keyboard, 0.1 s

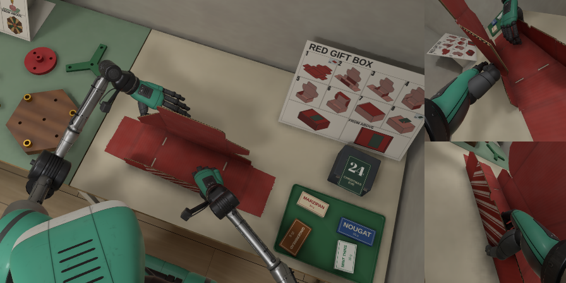R -1 1211 360, -1 100 4, -39 -4 92, 56, tips 16 15 124, 21 87 125, 4 84 125, -12 77 122, -27 79 109. L -151 1150 596, 11 99 5, -95 9 31, 48, tips 40 -86 63, 26 -143 97, 4 -154 102, -17 -145 97, -40 -123 85. Base. Camera 1226, 2 92 40, 100 -2 0

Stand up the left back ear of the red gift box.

R> x1 L> a4 f5 s12 e1
